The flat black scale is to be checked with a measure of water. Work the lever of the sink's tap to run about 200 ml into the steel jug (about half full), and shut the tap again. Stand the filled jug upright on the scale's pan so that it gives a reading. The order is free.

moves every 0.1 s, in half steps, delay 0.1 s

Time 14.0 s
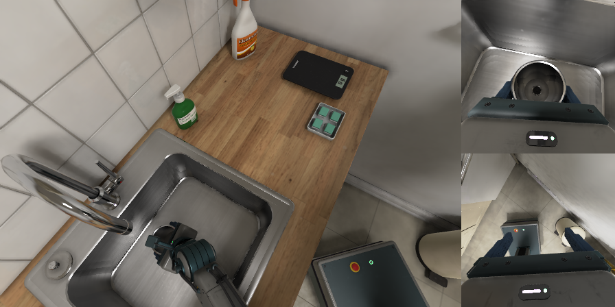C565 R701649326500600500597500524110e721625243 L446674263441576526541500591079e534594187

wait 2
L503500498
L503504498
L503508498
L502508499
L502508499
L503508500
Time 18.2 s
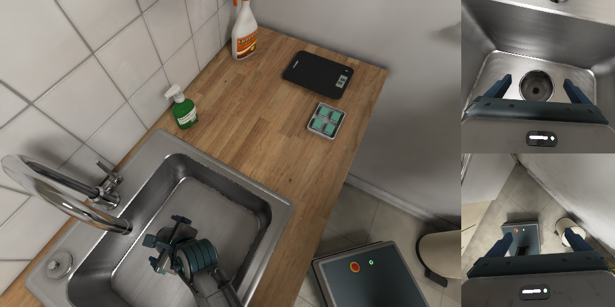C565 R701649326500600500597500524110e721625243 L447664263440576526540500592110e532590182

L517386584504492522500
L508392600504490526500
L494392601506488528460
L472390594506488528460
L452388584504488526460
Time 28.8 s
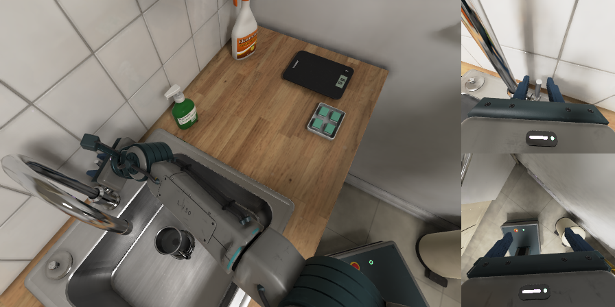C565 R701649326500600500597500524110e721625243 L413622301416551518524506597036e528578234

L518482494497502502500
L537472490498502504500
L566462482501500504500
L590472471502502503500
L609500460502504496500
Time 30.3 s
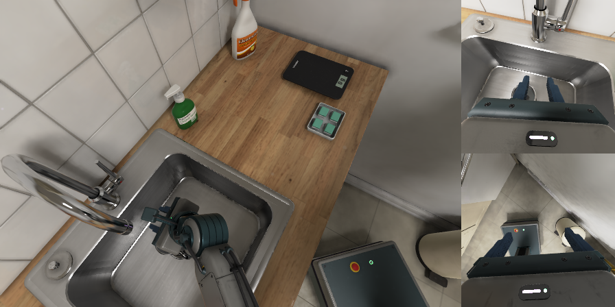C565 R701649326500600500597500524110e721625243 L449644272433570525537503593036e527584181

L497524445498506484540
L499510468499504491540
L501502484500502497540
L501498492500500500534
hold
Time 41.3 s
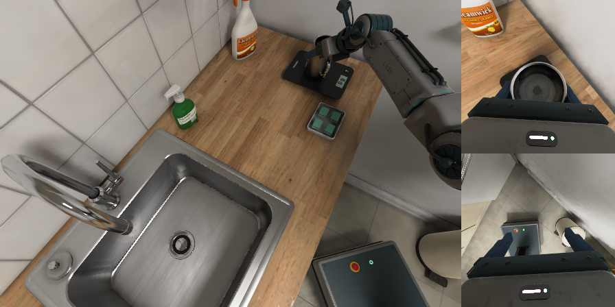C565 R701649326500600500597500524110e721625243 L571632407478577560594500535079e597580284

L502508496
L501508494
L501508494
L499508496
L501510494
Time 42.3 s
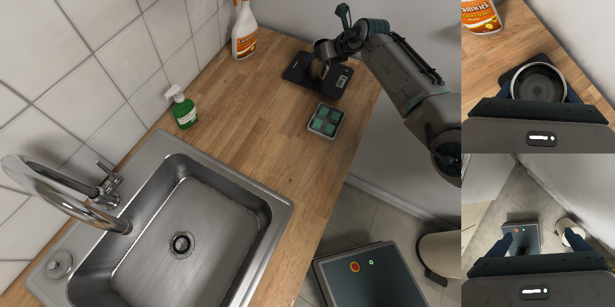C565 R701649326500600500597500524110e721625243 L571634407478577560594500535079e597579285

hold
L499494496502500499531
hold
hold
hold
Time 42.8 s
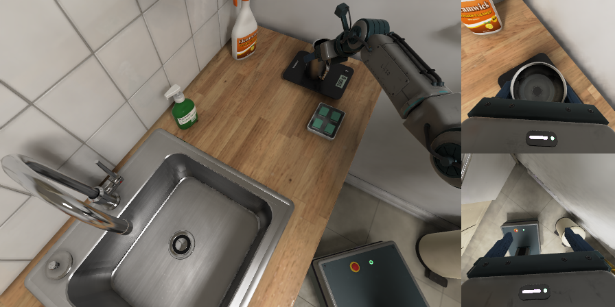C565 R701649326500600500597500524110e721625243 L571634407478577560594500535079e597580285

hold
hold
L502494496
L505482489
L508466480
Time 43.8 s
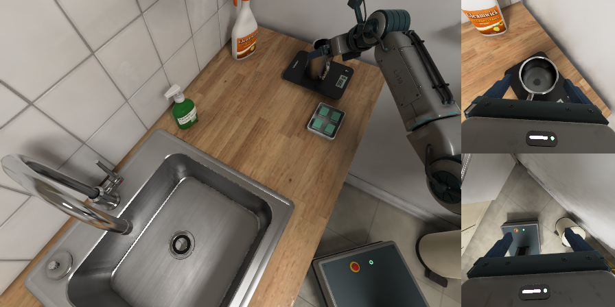C565 R701649326500600500597500524110e721625243 L574625400478577560594499535110e601590277

L531454411
L526468427
L517478448
L509488469
hold
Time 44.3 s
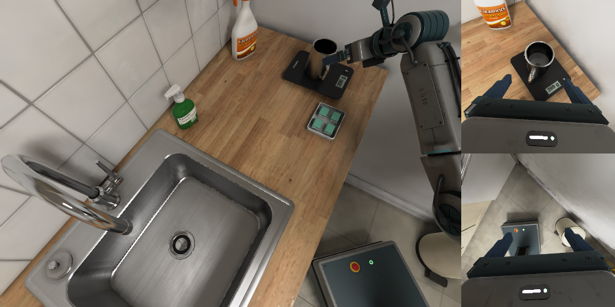C565 R701649326500600500597500524110e721625243 L580616383478577561594499535110e608602266

hold
hold
hold
hold
hold
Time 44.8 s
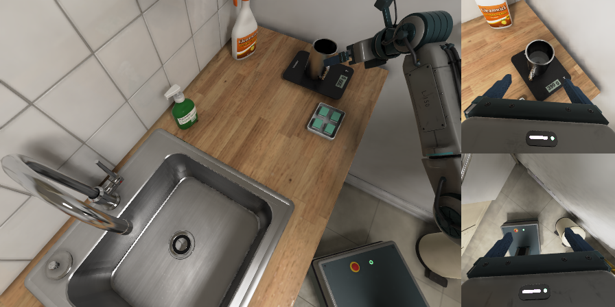C565 R701649326500600500597500524110e721625243 L580615382478577560594499535110e608603265

hold
hold
hold
hold
hold
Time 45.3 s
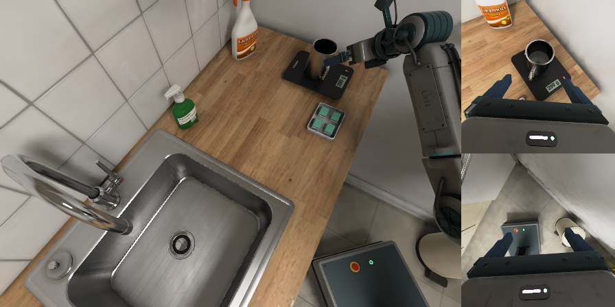C565 R701649326500600500597500524110e721625243 L580615382478577560594499535110e608603265

done
